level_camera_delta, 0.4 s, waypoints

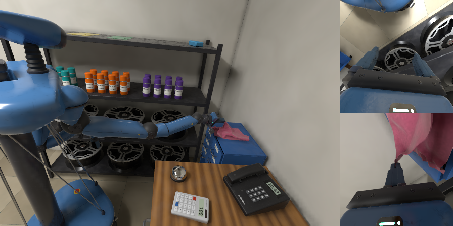R 422 543 987, 90 21 38, -33 89 30, 2. L -534 904 1076, 9 99 10, -72 0 69, 94. Camera 1513, 4 47 88, 100 -9 0

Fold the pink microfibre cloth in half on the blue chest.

R479529526469490486498 L500500500
